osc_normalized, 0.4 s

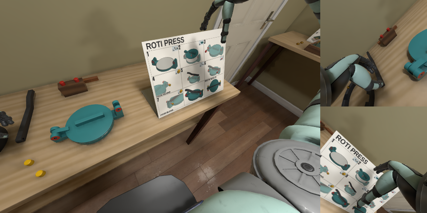R 457 -349 307, 0 0 -100, 100 0 0, 81, tips 13 -10 103, 18 89 104, 3 89 105. L 464 301 104, 3 -7 -100, -100 -7 -2, 31, tips 12 -18 104, 18 -61 105, 4 -62 105. Base. Camera 156 -31 439, 54 -29 -79, -39 -92 7

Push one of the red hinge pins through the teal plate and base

[0.002, 0.007, 0.002, -0.004, 0.000, 0.000, -1.00, 0.000, 0.000, 0.000, 0.000, 0.000, 0.000, 0.000, 0.000, 0.000, 0.001, 0.005, -0.002, -0.006, 0.000, 0.000, 0.22, 0.000, 0.000, 0.000, 0.000, 0.000, 0.000, 0.000, 0.000, 0.000, -0.020, 0.438, -0.033]
